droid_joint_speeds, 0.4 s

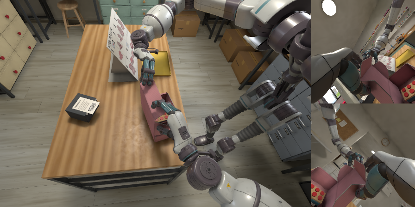R joints 96 70 -86 107 1 42 58, 652 -166 1046, 30 74 -60, -9 65 76, 77, tips 21 9 153, 30 106 155, 6 105 154. L joints 78 58 -65 116 -25 22 79, 643 27 1046, 36 -72 -59, 5 65 -76, 76, tips 21 -9 153, 30 -106 155, 6 -106 154. Torso joints 457. Base. Camera 774 295 1574, -21 -52 -83, -96 29 6

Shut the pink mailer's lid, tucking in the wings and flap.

[0.44, -0.10, -0.29, 0.05, -0.72, 0.02, 0.55, 0.38, 0.001, 0.002, 0.000, 0.000, 0.000, 0.000, 0.000, 0.000, 0.000, 0.68, -0.07, -0.57, 0.00, -0.77, 0.16, 0.81, 0.37, 0.000, 0.000, 0.000, 0.000, 0.000, 0.000, 0.000, 0.000, 0.000, 0.001, 0.000, 0.000, 0.000]
